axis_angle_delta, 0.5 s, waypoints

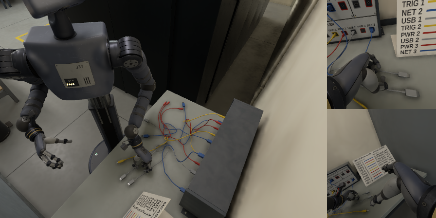R 315 -116 242, 22 86 -46, 97 -14 20, 96, tips 15 -12 123, 21 106 124, 4 106 125, -13 107 122, -28 104 102. L 385 195 28, 39 -31 -86, -57 -82 4, 15, tips 17 -26 107, 17 -68 108, 6 -44 74, -10 -40 66, -22 -39 59. Base. Camera 749 209 979, -62 16 -77, 22 98 3

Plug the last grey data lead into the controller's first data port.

right position: 0.0 0.0 0.0; thumb: 0.0 0.0 0.0; index: 0.0 0.0 0.0; middle: 0.0 0.0 0.0; ring: 0.0 0.0 0.0; little: 0.0 0.0 0.0
left position: 1.5 -1.3 1.8; rotation: 0.08 -0.13 -0.99 15.3; gripper: 1.6; index: 0.0 0.0 0.0; middle: 0.0 0.0 0.0; ring: 0.0 0.0 0.0; little: 0.0 0.0 -0.1
base: 0.0 0.0 0.0
